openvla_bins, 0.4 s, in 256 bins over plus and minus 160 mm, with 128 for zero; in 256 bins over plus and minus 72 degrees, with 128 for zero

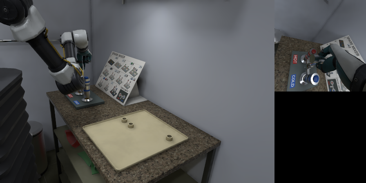R -336 -143 1167, -9 92 38, -10 -38 92, 10, tips 15 32 124, 25 56 125, 7 58 125, -10 43 56, -22 42 51. Base. Camera 512, 5 -93 -36

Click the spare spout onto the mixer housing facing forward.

128 135 130 128 128 128 0 128 128 128 128 128 128 128 128 128 128 128 128 128 128 128 128 128 128
